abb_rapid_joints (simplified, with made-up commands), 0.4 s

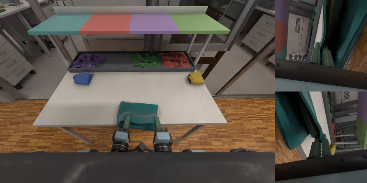R joints 49 32 -92 133 -52 -98 -8, 363 -95 872, 97 0 -24, 24 0 97, 4. L joints 46 30 -90 126 -56 -83 -5, 375 46 856, 97 -17 -17, -17 0 -98, 7. Torso joints 433. Base. Head 0 52. Camera 175 0 1337, 62 0 -78, 0 -100 0
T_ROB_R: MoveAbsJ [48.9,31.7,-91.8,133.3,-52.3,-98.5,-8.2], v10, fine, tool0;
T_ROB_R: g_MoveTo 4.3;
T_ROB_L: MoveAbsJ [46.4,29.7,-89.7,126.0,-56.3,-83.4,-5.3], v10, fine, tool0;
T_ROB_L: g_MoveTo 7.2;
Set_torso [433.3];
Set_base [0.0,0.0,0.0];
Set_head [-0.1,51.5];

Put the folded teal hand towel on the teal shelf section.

T_ROB_R: MoveAbsJ [49.7,29.8,-90.6,132.7,-50.9,-98.9,-9.7], v40, fine, tool0;
T_ROB_R: g_MoveTo 0.0;
T_ROB_L: MoveAbsJ [48.3,31.2,-89.2,128.5,-54.0,-83.9,-6.3], v50, fine, tool0;
T_ROB_L: g_MoveTo 7.5;
Set_head [0.0,51.4];
